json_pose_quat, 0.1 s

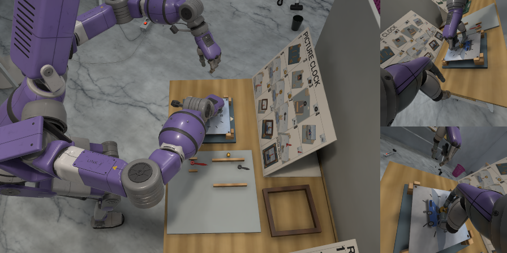R 585 -41 38, 0 0 -100, 68 74 0, 7, tips 18 31 106, 18 62 108, 7 44 68, -10 40 61. L 616 151 77, 0 -1 -100, -49 87 -1, 16, tips 15 -25 125, 15 -68 125, 6 -43 74, -10 -41 66. Base. Camera 441 -651 1043, 6 50 -86, 98 -18 -4
{"right": {"position": [0.585, -0.041, 0.038], "rotation": [0.001, 0.364, 0.932, 0.000], "gripper": 0.007, "thumb": [0.018, 0.031, 0.106], "index": [0.018, 0.062, 0.108], "middle": [0.007, 0.044, 0.068], "ring": [-0.010, 0.040, 0.061]}, "left": {"position": [0.616, 0.151, 0.077], "rotation": [0.000, 0.255, -0.967, 0.003], "gripper": 0.016, "thumb": [0.015, -0.025, 0.125], "index": [0.015, -0.068, 0.125], "middle": [0.006, -0.043, 0.074], "ring": [-0.010, -0.041, 0.066]}, "base": [0.000, 0.000, 0.000]}

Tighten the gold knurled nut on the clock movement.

{"right": {"position": [0.583, -0.041, 0.037], "rotation": [0.001, 0.516, 0.856, -0.001], "gripper": 0.000, "thumb": [0.019, 0.042, 0.102], "index": [0.020, 0.050, 0.102], "middle": [0.007, 0.044, 0.066], "ring": [-0.010, 0.040, 0.058]}, "left": {"gripper": 0.015, "thumb": [0.015, -0.026, 0.125], "index": [0.014, -0.068, 0.125], "middle": [0.006, -0.044, 0.075]}}
